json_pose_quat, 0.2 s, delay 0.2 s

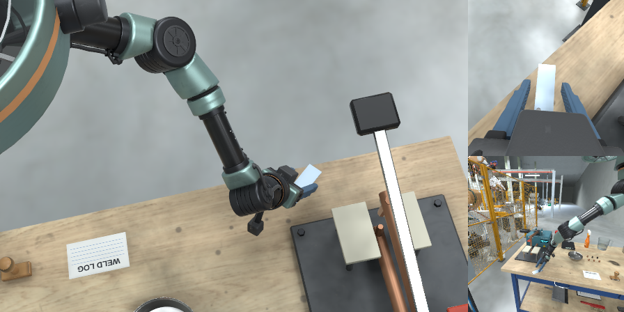R 485 -93 32, 45 38 -81, 64 -76 0, 48. Camera 374 -623 1318, -1 43 -90, 98 -19 -10
{"arm": {"position": [0.485, -0.093, 0.032], "rotation": [0.108, -0.893, -0.326, -0.291], "gripper": 0.048}}

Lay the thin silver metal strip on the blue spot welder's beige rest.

{"arm": {"position": [0.484, -0.094, 0.031], "gripper": 0.045}}
